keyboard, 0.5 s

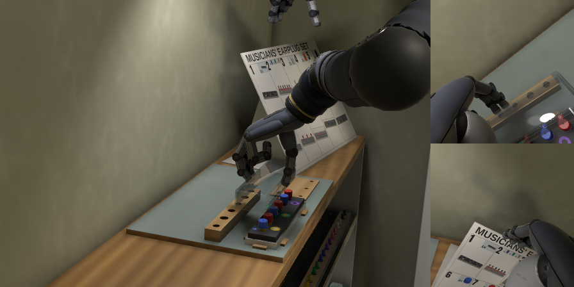R 174 102 1406, 0 100 0, -74 0 68, 96, tips 15 -12 123, 21 106 124, 4 106 125, -13 107 122, -28 104 102. L 100 352 1072, -1 100 1, 93 1 -36, 49, tips 15 -12 125, 24 -76 126, 6 -76 125, -10 -42 56, -22 -41 51. Camera 446, 1 27 96, 100 -3 0

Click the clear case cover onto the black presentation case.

L> d20 f15 s21 x14
